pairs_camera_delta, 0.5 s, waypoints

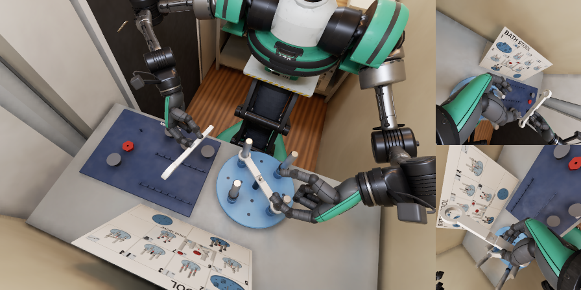R -61 -17 604, 74 67 -1, -51 58 63, 19, tips 16 30 124, 24 64 125, 6 64 125, -10 43 56, -22 42 50. L 131 86 446, -82 -35 45, 19 -91 -36, 45, tips 15 -17 124, 24 -76 125, 6 -76 125, -10 -40 66, -22 -39 59. Base. Camera 804, 2 -45 -89

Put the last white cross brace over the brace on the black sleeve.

R: position x=+115 y=+34 z=-45 rotation rx=-15.9 ry=+11.7 rz=-11.3 grip=-15 thumb thumb_x=+1 thumb_y=+15 thumb_z=-5 index index_x=-1 index_y=-9 index_z=-3 middle middle_x=-1 middle_y=-7 middle_z=-3 ring ring_x=+0 ring_y=-1 ring_z=+0 little little_x=+1 little_y=-1 little_z=+1 | L: position x=-17 y=-6 z=+5 rotation rx=+4.5 ry=+0.8 rz=-2.5 grip=-1 thumb thumb_x=+0 thumb_y=+0 thumb_z=+0 index index_x=+0 index_y=+0 index_z=-1 middle middle_x=+0 middle_y=-1 middle_z=+0 ring ring_x=+0 ring_y=+0 ring_z=+1 little little_x=+0 little_y=+0 little_z=+0 | base forward=+0 left=+0 turn_left=+0.0
